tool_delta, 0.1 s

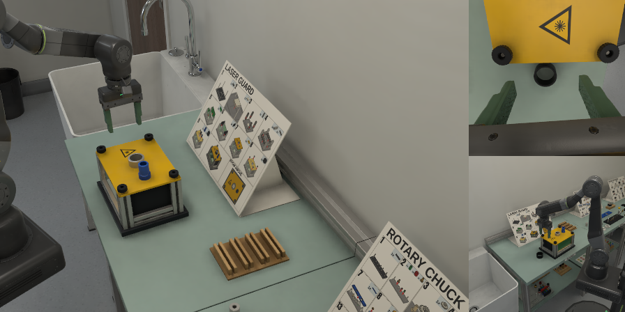R -323 857 1407, 0 100 -1, -87 0 -50, 74. Base. Camera 1923, -1 57 82, 100 1 0

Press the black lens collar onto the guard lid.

R460494509500499500500 B500500500
